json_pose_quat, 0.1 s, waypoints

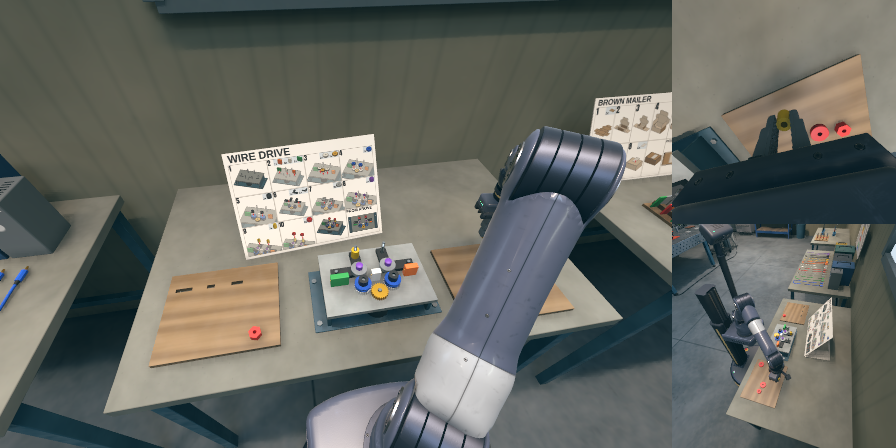R 475 -362 96, 1 -1 -100, -13 -99 0, 19. Base. Head -10 46. Camera 21 139 677, 69 -12 -72, -17 -99 0
{"arm": {"position": [0.475, -0.362, 0.096], "rotation": [0.003, 0.998, -0.067, 0.003], "gripper": 0.019}, "base": [0.000, 0.000, 0.000], "head": [-0.170, 0.802]}

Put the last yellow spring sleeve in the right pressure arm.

{"arm": {"position": [0.470, -0.249, 0.128], "rotation": [0.002, 1.000, 0.022, 0.000], "gripper": 0.000}, "head": [-0.176, 0.803]}
